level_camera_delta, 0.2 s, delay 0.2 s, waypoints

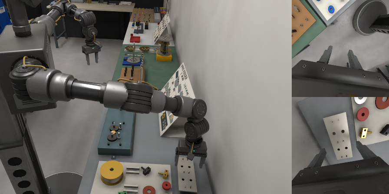R 218 770 662, 0 100 0, -100 0 7, 96. L -333 642 1399, 0 100 0, -77 0 -63, 50. Camera 1705, 2 54 84, 100 -4 0

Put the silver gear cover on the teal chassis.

R498534500500498499500 L499500500500500500500
